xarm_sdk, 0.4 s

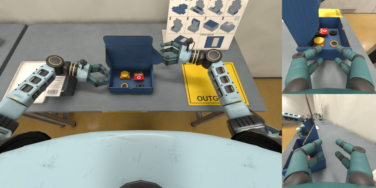R 533 -102 973, 33 93 -14, 94 -33 0, 32, tips 19 -24 131, 19 24 131, -19 24 131, -19 -22 131. L 443 185 885, 0 -89 -45, -100 0 0, 31, tips 19 24 131, 19 -23 131, -19 -24 131, -19 24 131. Base. Head 0 66. Camera 110 0 1419, 41 0 -91, 0 -100 0
right.set_servo_cartesian([533.4, -102.3, 973.0, -179.3, -81.9, 70.1])
right.set_gripper_position(242)
right.move_thumb(18.7, -23.9, 131.2)
right.move_index(18.6, 24.1, 131.5)
right.move_middle(-18.6, 24.3, 131.0)
right.move_ring(-18.6, -22.4, 130.8)
left.set_servo_cartesian([443.0, 184.6, 885.3, -179.7, -63.2, -90.5])
left.set_gripper_position(237)
left.move_thumb(18.8, 23.9, 131.0)
left.move_index(18.6, -23.4, 130.8)
left.move_middle(-18.6, -24.0, 130.7)
left.move_ring(-18.6, 23.6, 130.6)
base.move(0.0, 0.0, 0.0)
head.move(0.0, 66.0)

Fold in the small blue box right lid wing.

right.set_servo_cartesian([523.9, -42.3, 973.1, -179.4, -81.9, 77.2])
right.set_gripper_position(246)
right.move_thumb(18.4, -24.8, 131.3)
right.move_middle(-18.6, 24.9, 130.9)
right.move_ring(-18.6, -25.2, 131.2)
left.set_servo_cartesian([441.7, 181.7, 877.1, -180.5, -62.2, -89.7])
left.set_gripper_position(265)
left.move_thumb(17.6, 25.2, 131.8)
left.move_index(18.6, -25.4, 132.8)
left.move_middle(-18.6, -24.4, 130.8)
left.move_ring(-18.6, 24.0, 130.7)
base.move(0.0, -0.1, 0.0)
